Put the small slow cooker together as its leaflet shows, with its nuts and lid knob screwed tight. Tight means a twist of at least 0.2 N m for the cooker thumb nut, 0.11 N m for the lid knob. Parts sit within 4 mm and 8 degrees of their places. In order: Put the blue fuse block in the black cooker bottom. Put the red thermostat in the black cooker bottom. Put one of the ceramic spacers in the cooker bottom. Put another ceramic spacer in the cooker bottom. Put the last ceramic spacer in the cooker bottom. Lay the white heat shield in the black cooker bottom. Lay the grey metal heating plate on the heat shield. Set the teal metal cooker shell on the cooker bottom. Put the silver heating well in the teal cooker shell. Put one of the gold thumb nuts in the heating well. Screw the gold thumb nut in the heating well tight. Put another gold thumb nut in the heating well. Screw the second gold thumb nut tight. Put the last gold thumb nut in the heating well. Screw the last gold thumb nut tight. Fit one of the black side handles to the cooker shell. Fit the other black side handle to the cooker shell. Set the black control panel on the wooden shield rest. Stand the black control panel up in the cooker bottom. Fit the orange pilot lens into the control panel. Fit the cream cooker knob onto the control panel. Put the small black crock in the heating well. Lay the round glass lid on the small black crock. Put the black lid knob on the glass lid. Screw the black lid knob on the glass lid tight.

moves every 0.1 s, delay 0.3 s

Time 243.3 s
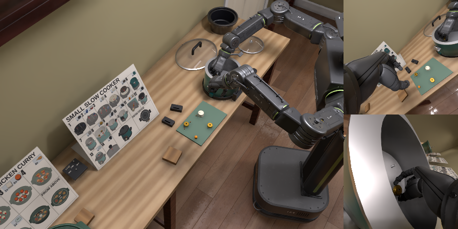C553 R548835565475596509463499407004t499526605i526549605m506536558r492534553l482532548e629775619 L538772482500600500576500435020t513483604i513438605m506463562r491466555l481466549e605740411

Rt511509498i493490495
Rt512510497
Rt512511497i494490495
Rt512512496i495489495
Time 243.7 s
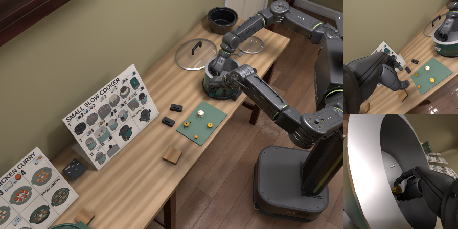C553 R548835565475596509463499407007t502524605i523550606m506536559r492533554l482532549e629775619 L538772482500600500576500435020t513483604i513438605m506463562r491466555l481466549e605740411

Ri495488495
Rt510514497
Rt505499500i497501500
Rt504497500i499503500
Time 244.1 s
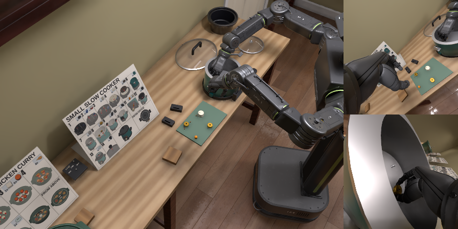C553 R548835566475596509463499407011t507521605i517553606m506536559r492534554l482532549e629775619 L538772482500600500576500435020t513483604i513438605m506463562r491466555l481466549e605740411

Rt502496500i499505500
Rt498497500i502503500
Rt492499500i508501500
Rt487504500i513496500
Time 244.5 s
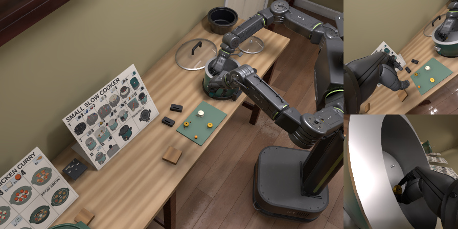C553 R548835566475596510463500407015t512519605i513556606m506536559r492534554l482532549e629775619 L538772482500600500576500435020t513483604i513438605m506463562r491466555l481466549e605740411

Rt487507500i513493500
Rt493508500i507492499
Rt502510500i499490498
Rt509513499i493488497
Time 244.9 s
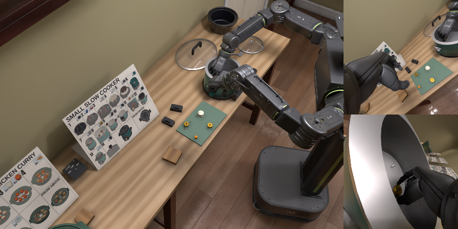C553 R548835566475596509463499407015t502518605i523556606m506536559r492534554l482532549e629775619 L538772482500600500576500435020t513483604i513438605m506463562r491466555l481466549e605740411

Rt510513498i492487496
Rt511508500i493490497
Rt511508499
Rt512508499i494491496
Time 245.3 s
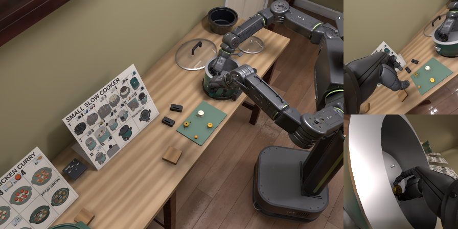C553 R548835566475596509463499407004t500526605i526549605m506536559r492534554l482532549e629775619 L538772482500600500576500435020t513483604i513438605m506463562r491466555l481466549e605740411

Rt512510497i494490495
Rt511510497i494490495
Rt511511496i494490495
Ri494489496
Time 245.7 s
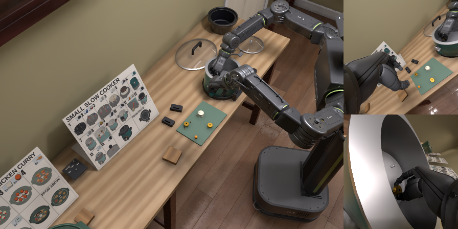C553 R548835565475596509463499407007t503524605i523550606m506536559r492534554l482532549e629775619 L538772482500600500576500435020t513483604i513438605m506463562r491466555l481466549e605740411

Rt510513497
hold
Rt503498500i498502500
Rt502495500i499505500
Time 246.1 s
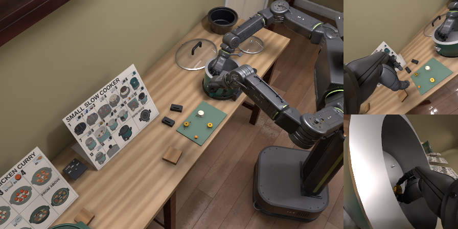C553 R548835566475596509463500407011t509521604i516554606m506536559r492534554l482532549e629775619 L538772482500600500576500435020t513483604i513438605m506463562r491466555l481466549e605740411

Rt500495500i500504500
Rt494498500i505502500
Rt489502500i511498500
Rt486506500i513494500
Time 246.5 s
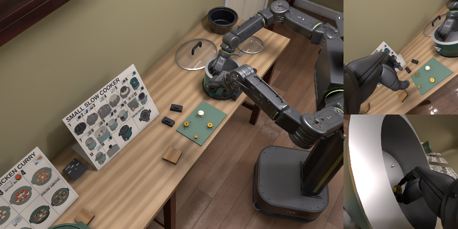C553 R548835566475596510463500407016t512518605i513557606m506536559r492534554l482532549e629774619 L538772482500600500576500435020t513483604i513438605m506463562r491466555l481466549e605740411

Rt490508500i509493500
Rt498509500i502491499
Rt507512499i496489497
Rt511513499i493487496
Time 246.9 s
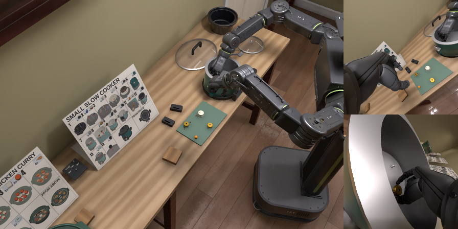C553 R548835565475596509463499407013t499520605i525555606m506536559r492534554l482532549e629775619 L538772482500600500576500435020t513483604i513438605m506463562r491466555l481466549e605740411

Rt512508499i494490496
Ri494490496
Rt511508499i493490496
Rt510508498i493491496
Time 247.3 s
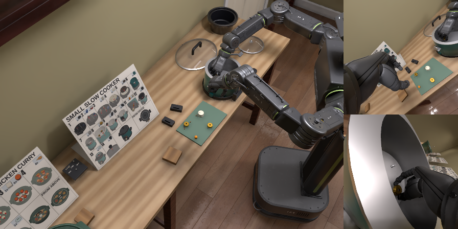C553 R548835566475596509463499407004t500526605i526549605m506536559r492534554l482532549e629775619 L538772482500600500576500435020t513483604i513438605m506463562r491466555l481466549e605740411

Rt511510497i493491495
Rt511511497i494490495
Rt511512497i495489496
Ri496488496
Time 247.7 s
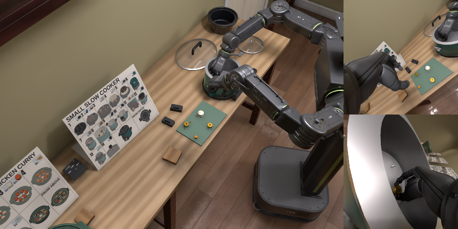C553 R548835565475596509463499407008t504523605i522551606m506536559r492534554l482532549e629775619 L538772482500600500576500435020t513483604i513438605m506463562r491466555l481466549e605740411

Rt509513496
Rt504499500i497501500
Rt503496500i499504500
Rt501495500i499504500
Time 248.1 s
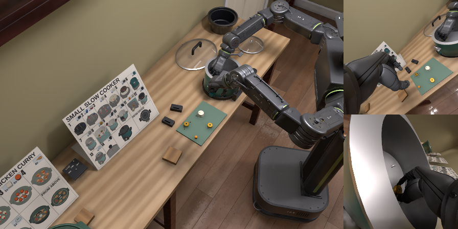C553 R548835566475596510463500407011t509522605i515554606m506536559r492534554l482532549e629775619 L538772482500600500576500435020t513483604i513438605m506463562r491466555l481466549e605740411

Rt497497500i503503500
Rt491500500i509500500
Rt486505500i513496500
Rt487507500i511493500
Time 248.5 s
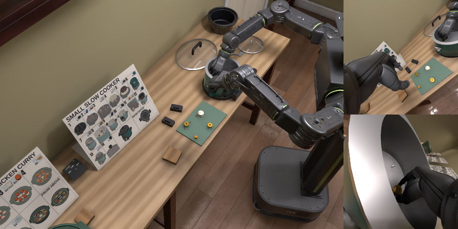C553 R548835565475596509463499407017t512517605i513558606m506536559r492534554l482532549e629774619 L538772482500600500576500435020t513483604i513438605m506463562r491466555l481466549e605740411

Rt494509500i505492499
Rt504511500i498489498
Rt510513499i493487496
Rt512509500
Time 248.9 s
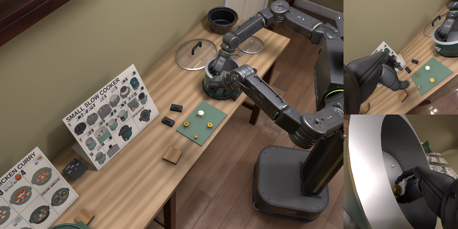C553 R548835565475596509463499407011t497521605i527553606m506536559r492534554l482532549e629775619 L538772482500600500576500435020t513483604i513438605m506463562r491466555l481466549e605740411

Rt512508499
Ri494491496
Rt512509498
Ri494490496
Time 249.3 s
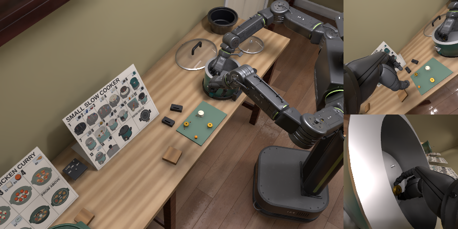C553 R548835565475596509463499407004t500526605i525549605m506536559r492534554l482532549e629775619 L538772482500600500576500435020t513483604i513438605m506463562r491466555l481466549e605740411

Rt511510497i494490496
Rt512511497i494489496
Rt511512496i494489495
Rt510513496
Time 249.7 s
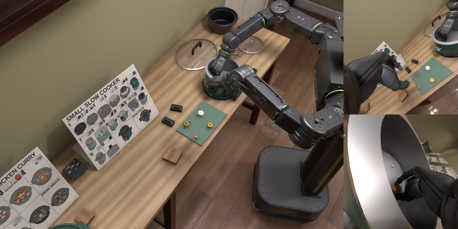C553 R548835565475596509463499407007t504524605i522551606m506536559r492534554l482532549e629775619 L538772482500600500576500435020t513483604i513438605m506463562r491466555l481466549e605740411

Rt505499499i496501499
Rt503497500i498503500
Rt502495500i499504500
Rt499497500i502503500
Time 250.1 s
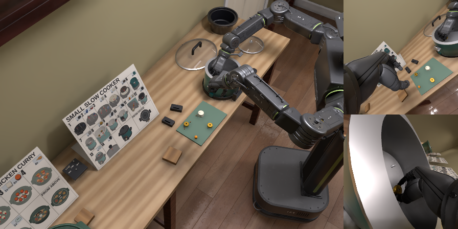C553 R548835566475596510463500407011t510521605i514554606m506536559r492534554l482532549e629775619 L538772482500600500576500435020t513483604i513438605m506463562r491466555l481466549e605740411

Rt493499500i507501500
Rt488503500i512497500
Rt486506500i513494500
Rt491508500i508493500
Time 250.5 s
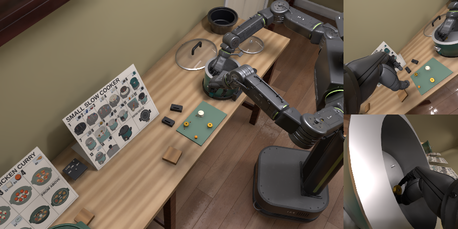C553 R548835565475596509463499407018t511517604i514558605m506536559r492534554l482532549e629775619 L538772482500600500576500435020t513483604i513438605m506463562r491466555l481466549e605740411

Rt500510500i501491499
Rt508513499i494488497
Rt511513499i492487496
Rt512508500i494490497
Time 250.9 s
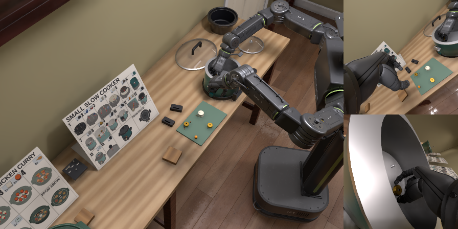C553 R548835565475596509463499407009t497523605i527552606m506536559r492534554l482532549e629775619 L538772482500600500576500435020t513483604i513438605m506463562r491466555l481466549e605740411

Ri494490496
Rt512508499
Rt512509498i494490495
Rt512510497i493490495
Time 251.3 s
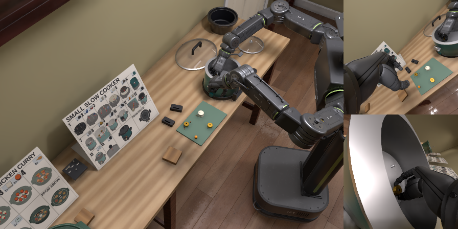C553 R548835566475596509463499407004t501526605i525549606m506536559r492534554l482532549e629775619 L538772482500600500576500435020t513483604i513438605m506463562r491466555l481466549e605740411

Rt511510496i493490495
Rt511511496
Rt510513497i496488496
Rt509513497
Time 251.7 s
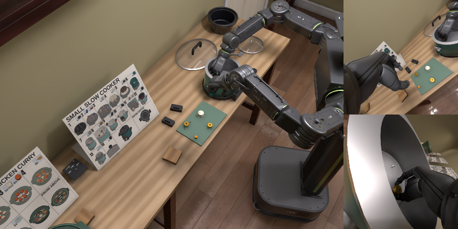C553 R548835565475596509463499407008t505523605i520552606m506536559r492534554l482532549e629775619 L538772482500600500576500435020t513483604i513438605m506463562r491466555l481466549e605740411

Rt504498500i497502500
Rt503495500i499504500
Rt501495500i500504500
Rt496497500i505502500
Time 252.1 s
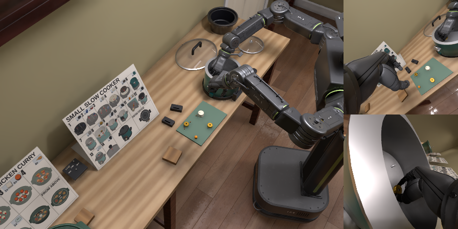C553 R548835566475596510463500407012t511521605i513554606m506536559r492534554l482532549e629774619 L538772482500600500576500435020t513483604i513438605m506463562r491466555l481466549e605740411

Rt489501500i510499500
Rt486506500i513495500
Rt488507500i511494500
Rt496509500i504492499
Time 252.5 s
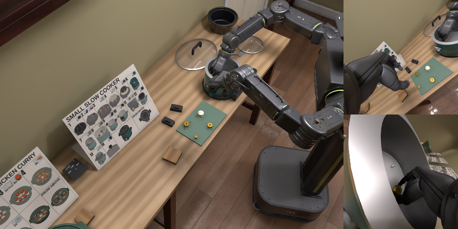C553 R548835565475596509463499407018t510516605i516558606m506536559r492534554l482532549e629775619 L538772482500600500576500435020t513483604i513438605m506463562r491466555l481466549e605740411

Rt505512499i496489497
Rt510514499i492486496
Rt512508500i493490497
hold
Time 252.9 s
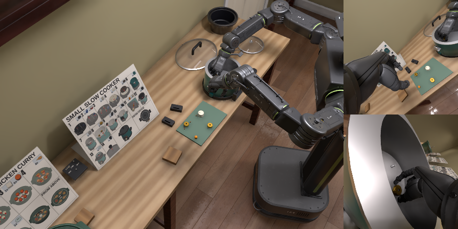C553 R548835565475596509463499407006t498524605i527550605m506536559r492534554l482532549e629775619 L538772482500600500576500435020t513483604i513438605m506463562r491466555l481466549e605740411

Rt512508499i494491496
Ri494490495
Rt512510497i494490495
Rt511510497i494490496
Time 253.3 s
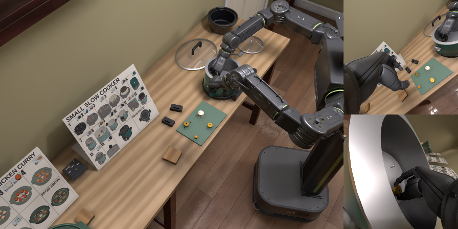C553 R548835565475596509463499407005t501525605i524550606m506536559r492534554l482532549e629775619 L538772482500600500576500435020t513483604i513438605m506463562r491466555l481466549e605740411

Rt511511496
Rt510512496i495488495
Rt510513496i497488495
Rt504499500i496501499
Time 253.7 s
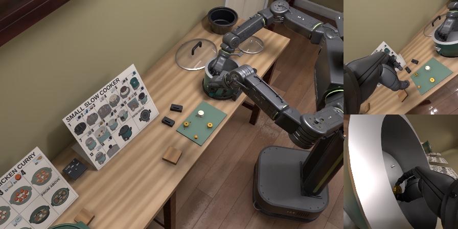C553 R548835565475596509463499407009t506522605i519553606m506536559r492534554l482532549e629775619 L538772482500600500576500435020t513483604i513438605m506463562r491466555l481466549e605740411

Rt503497500i499503500
Rt501495500i499505500
Rt498497500i503503500
Rt492499500i508500500
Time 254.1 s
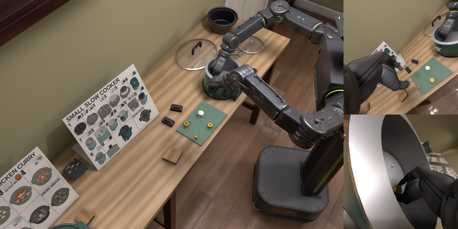C553 R548835566475596510463500407013t511520605i513555605m506536559r492534554l482532549e629775619 L538772482500600500576500435020t513483604i513438605m506463562r491466555l481466549e605740411

R501500500t487504500i513496500
Rt486507500i512494500
Rt493508500i507493500
Rt502510500i499490499
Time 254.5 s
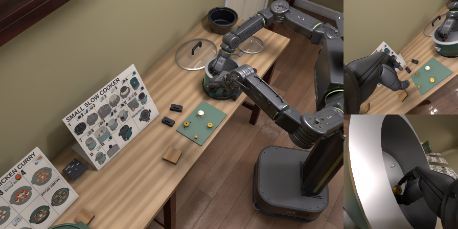C553 R548835565475596509463499407018t507517605i518558606m506536559r492534554l482532549e629775619 L538772482500600500576500435020t513483604i513438605m506463562r491466555l481466549e605740411

Rt509513499i493487497
Rt510513499i492487496
Rt512508499i494490496
Ri494491496
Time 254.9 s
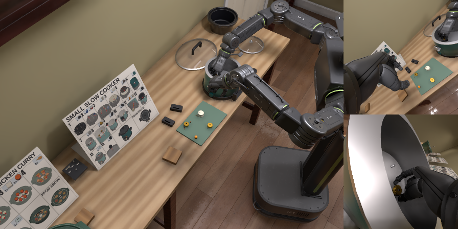C553 R548835565475596509463499407004t499526605i526549605m506536559r492534554l482532549e629775619 L538772482500600500576500435020t513483604i513438605m506463562r491466555l481466549e605740411

Rt512508499
Rt512509498i494490495
Rt511510497i494490495
Rt511511496i494490495
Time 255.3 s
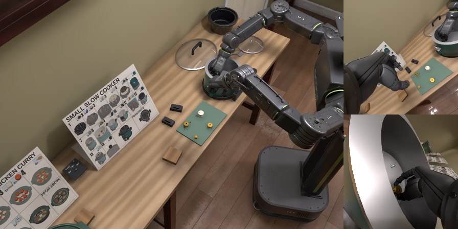C553 R548835565475596509463499407005t502525605i524550606m506536559r492534554l482532549e629775619 L538772482500600500576500435020t513483604i513438605m506463562r491466555l481466549e605740411

Rt511512497i494489496
Rt510513497
Ri498487496
Rt503497500i497502500
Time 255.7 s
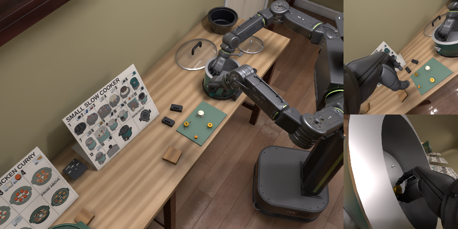C553 R548836566475596509463500407010t507522605i518553605m506536559r492534554l482532549e629775619 L538772482500600500576500435020t513483604i513438605m506463562r491466555l481466549e605740411

Rt502494500i498504500
Rt501495500i501504500
Rt495498500i506502500
Rt489502500i511498500
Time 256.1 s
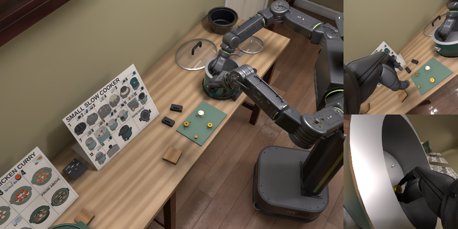C553 R548835566475596510463500407013t511520605i513555606m506536559r492534554l482532549e629775619 L538772482500600500576500435020t513483604i513438605m506463562r491466555l481466549e605740411

Rt486506500i513494500
Rt490508500i509493500
Rt498509500i503492499
Rt506512499i495489497
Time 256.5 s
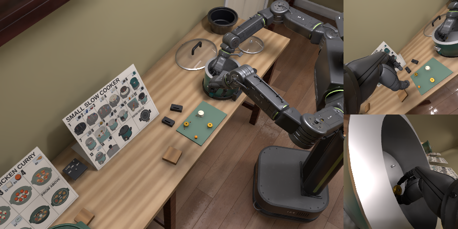C553 R548835565475596509463499407016t504518605i521557606m506536559r492534554l482532549e629775619 L538772482500600500576500435020t513483604i513438605m506463562r491466555l481466549e605740411

Rt510513499i492487496
Rt512508499i494490496
Ri494490496
hold
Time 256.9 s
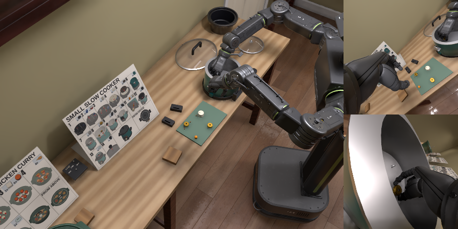C553 R548835566475596509463499407004t499526605i526549605m506536559r492534554l482532549e629775619 L538772482500600500576500435020t513483604i513438605m506463562r491466555l481466549e605740411

Rt511509498i493490496
Rt511510497
Rt511511497i494490495
Rt511512496i495489495
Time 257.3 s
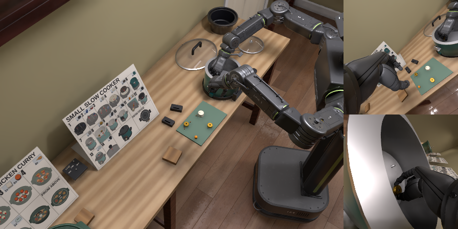C553 R548835565475596509463499407006t503524605i523550606m506536559r492534554l482532549e629775619 L538772482500600500576500435020t513483604i513438605m506463562r491466555l481466549e605740411

Rt510513496i495488495
Rt509513496
Rt504499500i498501500
Rt502496500i499504500
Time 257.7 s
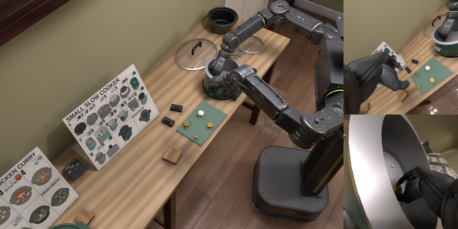C553 R548836566475596509463500407011t508522605i516553606m506536559r492534554l482532549e629775619 L538772482500600500576500435020t513483604i513438605m506463562r491466555l481466549e605740411

Rt501495500i500505500
Rt497497500i504503500
Rt491500500i509500500
Rt486505500i513495500
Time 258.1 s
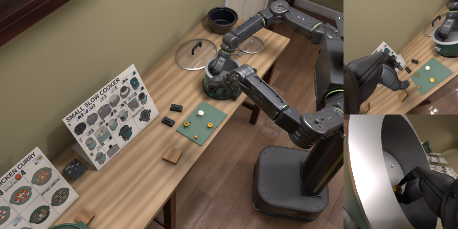C553 R548835566475596510463500407015t512519605i513556606m506536559r492534554l482532549e629775619 L538772482500600500576500435020t513483604i513438605m506463562r491466555l481466549e605740411

Rt487507500i511493500
Rt494509500i505492499
Rt504511500i498490498
Rt510513499i493487496
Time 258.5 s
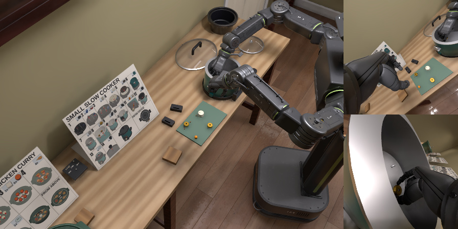C553 R548835566475596509463499407015t501519605i524556606m506536559r492534554l482532549e629775619 L538772482500600500576500435020t513483604i513438605m506463562r491466555l481466549e605740411

Rt512509500
hold
Rt511508499i494491496
Rt512508498
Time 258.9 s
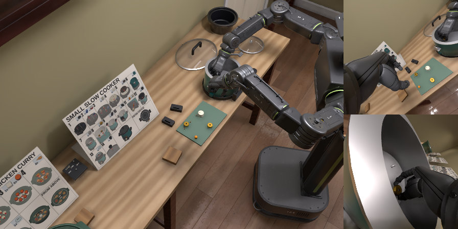C553 R548835566475596509463499407003t499526605i525549605m506536559r492534554l482532549e629775619 L538772482500600500576500435020t513483604i513438605m506463562r491466555l481466549e605740411

Ri493490496
Rt512509497
Rt512511497i494490496
Ri494489495
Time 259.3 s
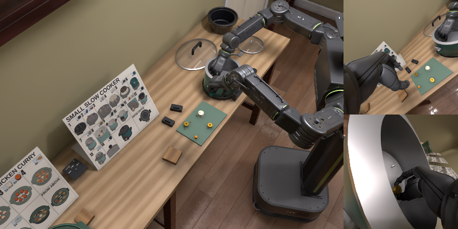C553 R548835565475596509463499407006t503525605i523550605m506536559r492534554l482532549e629775619 L538772482500600500576500435020t513483604i513438605m506463562r491466555l481466549e605740411

Rt510513496
Rt505499500i496501500
Rt504497500i499503500
Rt502495500i499505500
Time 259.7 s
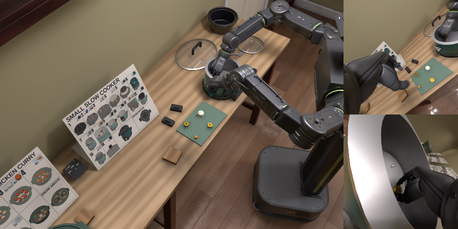C553 R548835566475596509463500407011t508521605i515554606m506536559r492534554l482532549e629775619 L538772482500600500576500435020t513483604i513438605m506463562r491466555l481466549e605740411

Rt499497500i502503500
Rt493499500i507501500
Rt488503500i512497500
Rt486507500i513494500
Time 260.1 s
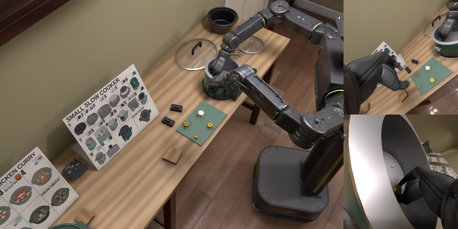C553 R548835566475596509463499407018t512517605i513558606m506536559r492534554l482532549e629775619 L538772482500600500576500435020t513483604i513438605m506463562r491466555l481466549e605740411

Rt491508500i508493500
Rt500510500i501491499
Rt508512499i494488497
Rt511513499i492487496
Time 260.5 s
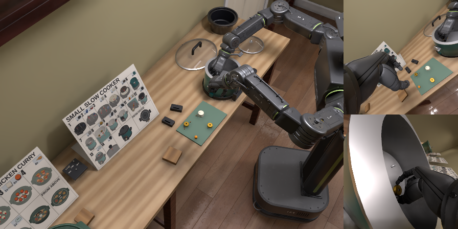C553 R548835566475596509463499407012t499520605i526554606m506536559r492534554l482532549e629775619 L538772482500600500576500435020t513483604i513438605m506463562r491466555l481466549e605740411

Rt512508499i494490496
Ri494490496
Rt512508499
Rt512509498i494490496
